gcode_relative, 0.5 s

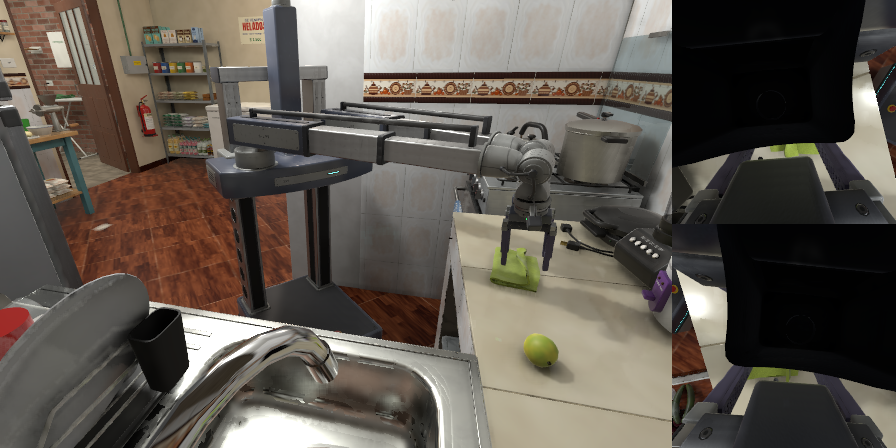R 796 212 46, 2 16 -99, 86 51 10, 75. L 761 273 46, 15 -6 -99, -85 -51 -10, 74. Camera 1167 -526 474, -78 47 -42, 52 86 -1

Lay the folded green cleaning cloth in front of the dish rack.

T1 G91 G1 X0.0 Y0.1 Z-0.8 A0.0 B0.0 C0.0 S69.9
T2 G91 G1 X0.1 Y-0.8 Z-0.9 A0.0 B0.0 C0.0 S70.2
